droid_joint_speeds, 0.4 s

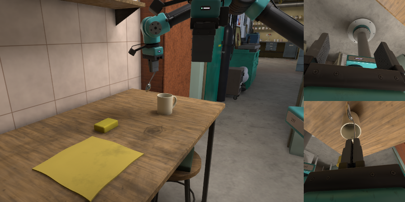R joints -9 51 68 -26 71 153, 759 -231 231, -6 -10 -99, 74 -67 2, 2. L joints -12 22 104 -22 61 25, 572 247 344, 0 0 -100, 0 -100 0, 94. Camera 596 718 382, 17 -94 -31, -98 -18 0

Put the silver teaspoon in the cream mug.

[-0.01, -0.11, 0.44, -0.40, 0.35, 0.16, 0.97, 0.00, 0.00, 0.00, 0.00, 0.00, 0.00, 0.00]
